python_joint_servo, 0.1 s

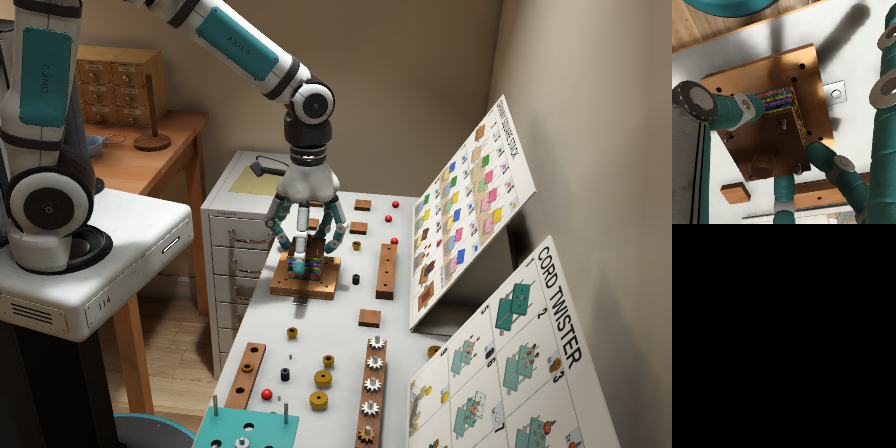R joints -36 4 127 -4 50 7, 388 220 72, 3 -5 -100, 85 53 -1, 51, tips 0 -37 146, 100 -33 140, 15 21 145, -22 31 147, -100 -33 140. Torso joints 540. Base. Camera 748 -686 658, -28 82 -49, 94 34 3
arm.servo_j([-0.624, 0.068, 2.210, -0.073, 0.874, 0.114])
arm.gripper.move(0.051)
arm.move_thumb(0.000, -0.037, 0.146)
arm.move_index(0.100, -0.033, 0.140)
arm.move_middle(0.015, 0.021, 0.145)
arm.move_ring(-0.022, 0.031, 0.147)
arm.move_little(-0.100, -0.033, 0.140)
torso.move(0.540)
base.move(0.000, 0.000, 0.000)

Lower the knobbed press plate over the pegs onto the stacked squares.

arm.gripper.move(0.071)
arm.move_thumb(0.000, -0.048, 0.147)
arm.move_index(0.108, -0.036, 0.134)
arm.move_middle(0.025, 0.035, 0.146)
arm.move_ring(-0.028, 0.039, 0.147)
arm.move_little(-0.107, -0.035, 0.135)
